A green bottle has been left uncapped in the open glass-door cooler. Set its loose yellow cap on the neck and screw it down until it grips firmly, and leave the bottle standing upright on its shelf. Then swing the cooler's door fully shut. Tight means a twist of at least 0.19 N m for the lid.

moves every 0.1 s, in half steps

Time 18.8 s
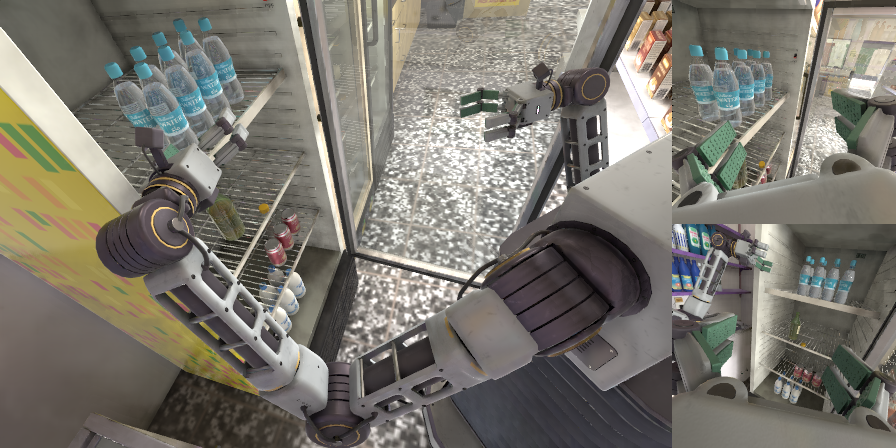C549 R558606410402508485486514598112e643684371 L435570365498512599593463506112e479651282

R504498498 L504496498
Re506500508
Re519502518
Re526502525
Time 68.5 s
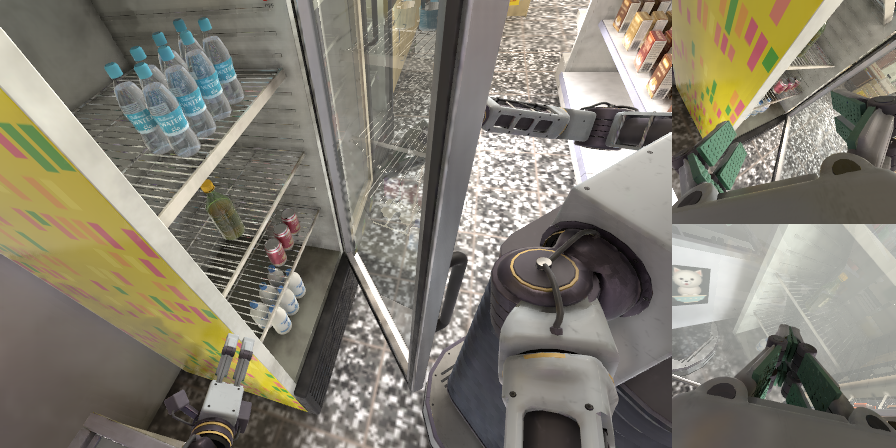C549 R510637411415549479461469587000e651642435 L425658303483548586545426550112e518585217

R403496476499512504500
R400496482501514506500
R400498489501514506500e408494467 L504496498
R398498498499512507500e410486467
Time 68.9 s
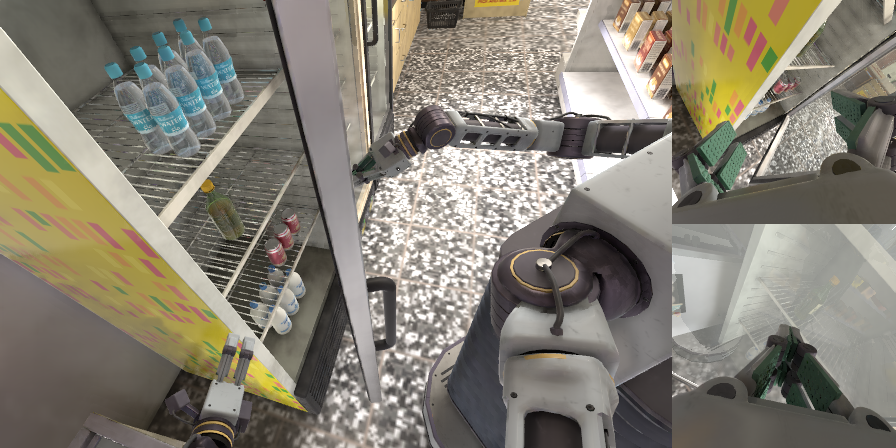C549 R488637405412546487470468590000e631642429 L426657304483548586545426550112e519585217

R398496504499510507500e412488458
R403496513501510508500e412508440
R411496517501508508500e416518425
R430500515501506506500e433508439
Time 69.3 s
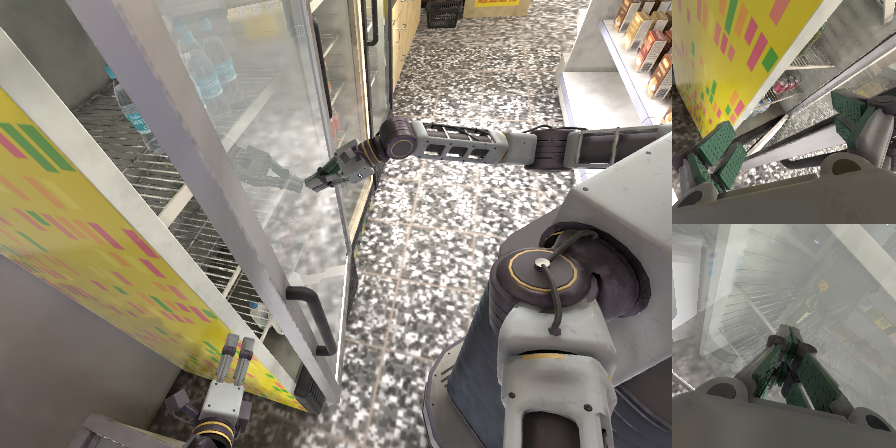C549 R466637407409541493478468592000e613643417 L426658304483548586545426550112e519585217

R450496513501506506500e453490463
R459496515501506506500e462480476
R462496515501504506500
R463498513501504506500
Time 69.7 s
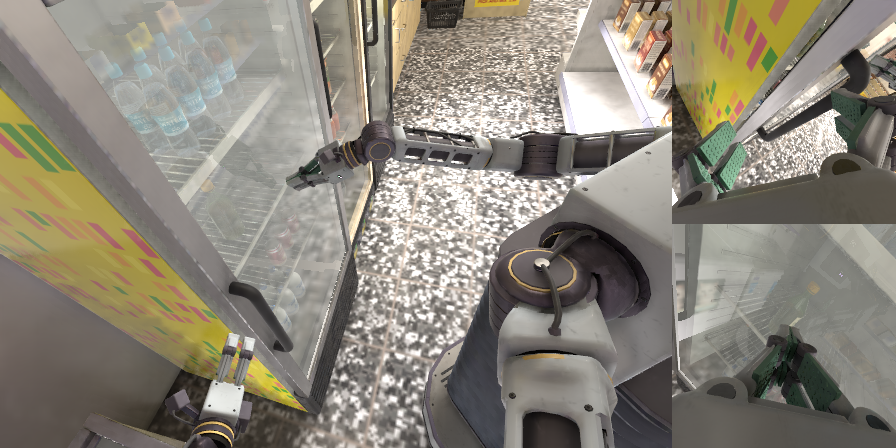C549 R453638410407538496482467593000e604640411 L426657303483548586545426550112e519585217

R466498513
R480496509
hold
hold
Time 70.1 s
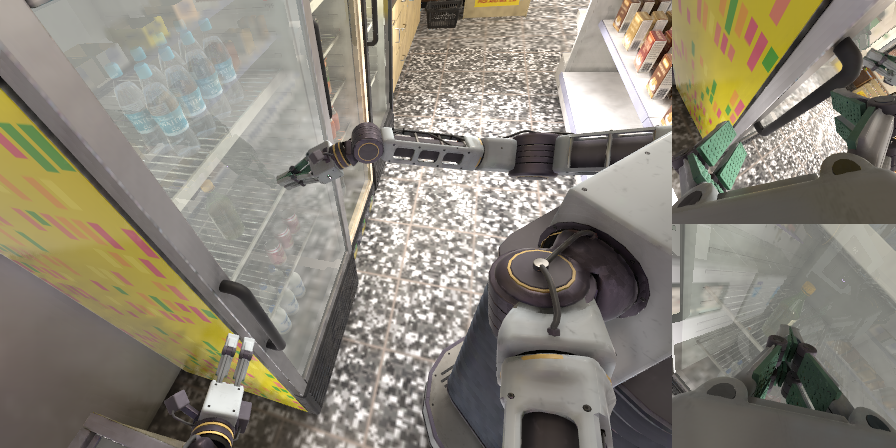C549 R447638412407536497484467593000e600637408 L426658303483548586545426550112e519585217

hold
hold
hold
hold
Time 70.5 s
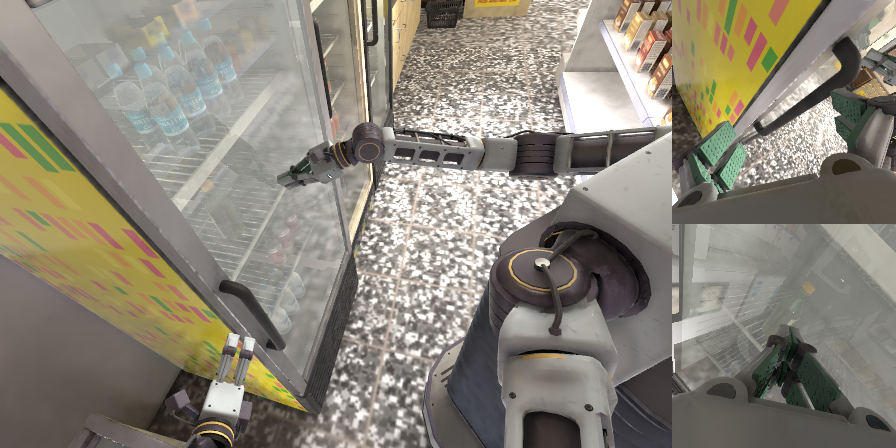C549 R448638412407536497484467593000e600637408 L426657303483548586545426550112e519585217

R503496497
hold
hold
hold
R536490494502500501540
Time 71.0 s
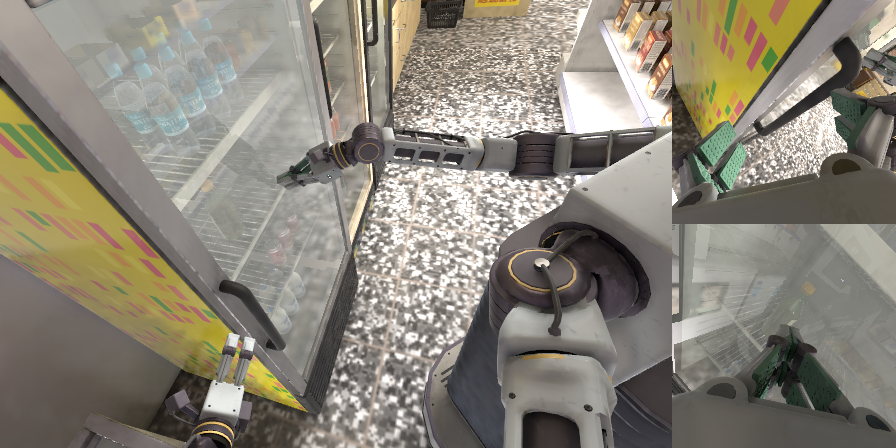C549 R448638412407536497484467593000e600637408 L426658303483548586545426550112e519585217

R570486488502500501540
R588484485499500502540
R593480482499500502540e554566495
R591482482500500500540e544576469
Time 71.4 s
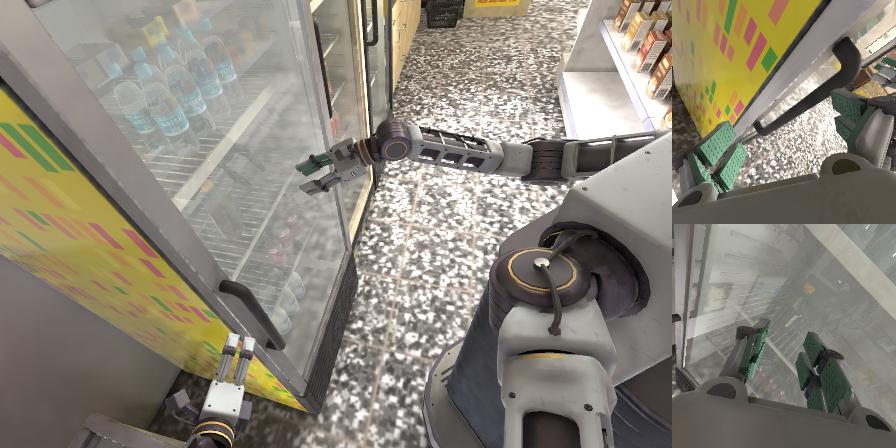C549 R465635409407535497485466593055e613649412 L426657304483548586545426550112e519585217

R581484484500500500540e535568458
R552488491500500500540e520540470
R521494497500500500527e503512487
Re495500496
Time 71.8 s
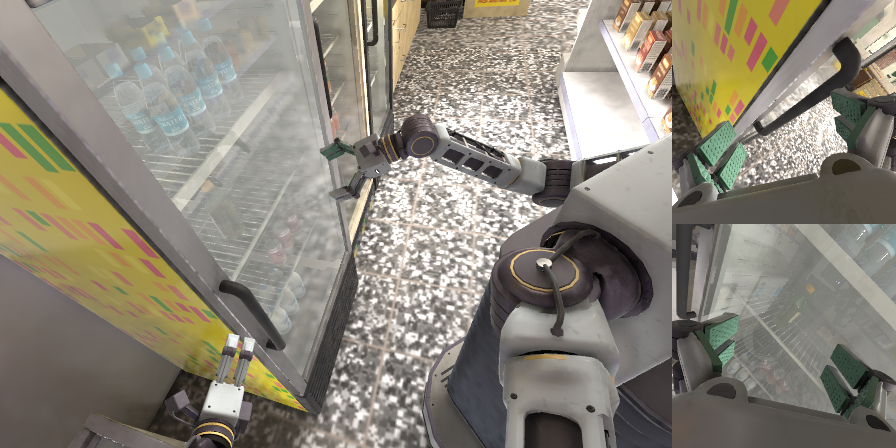C549 R476633407407536497485466593112e619659406 L426657303483548586545426550112e519585217

hold
hold
hold
hold
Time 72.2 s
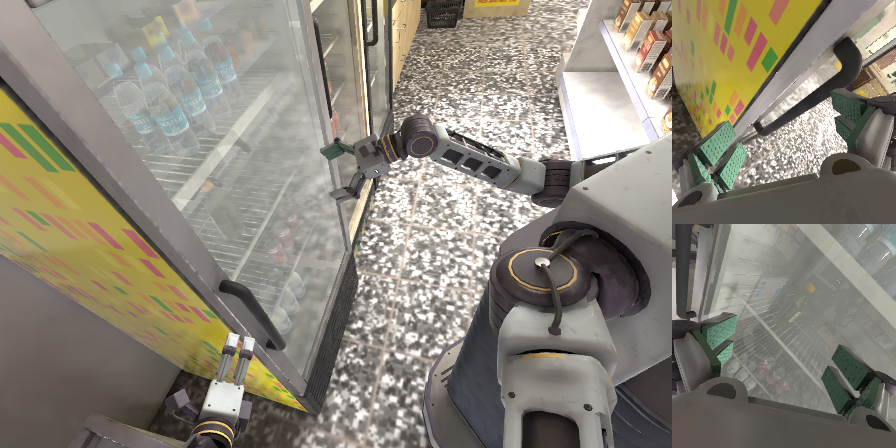C549 R476633407407536497485466593112e619659406 L426658304483548586545426550112e519585217

hold
hold
hold
hold
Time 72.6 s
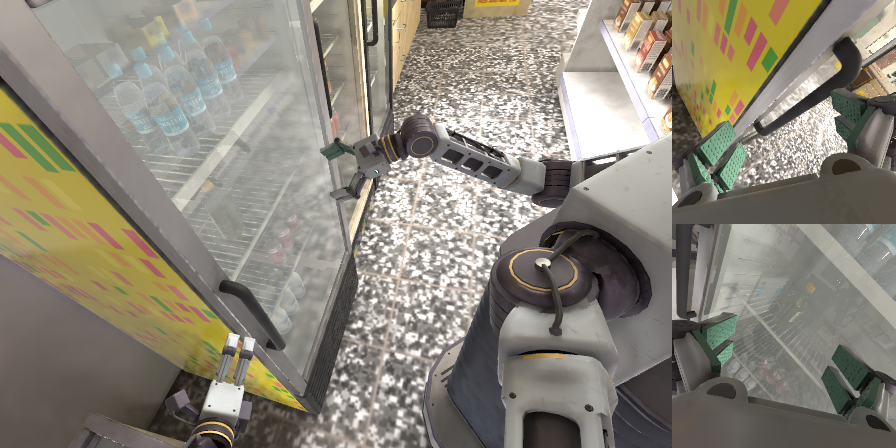C549 R476633407407536497485466593112e619659406 L426658303483548586545426550112e519585217

hold
hold
hold
hold
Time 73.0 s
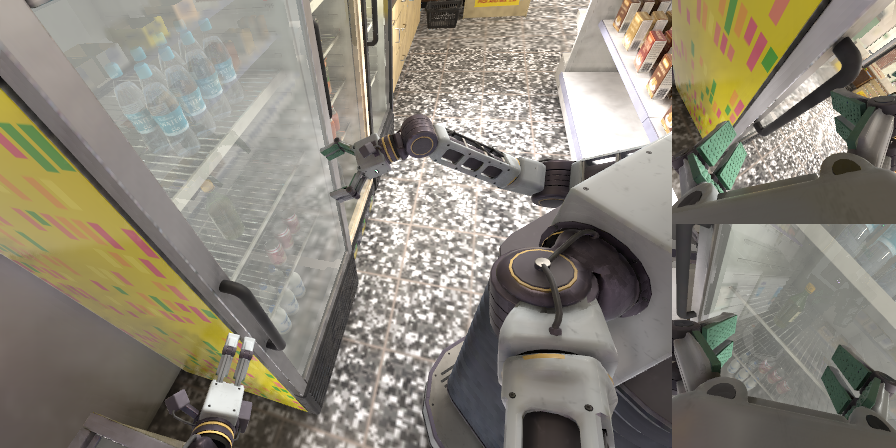C549 R476633407407536497485466593112e619659406 L426658303483548586545426550112e519585217

done
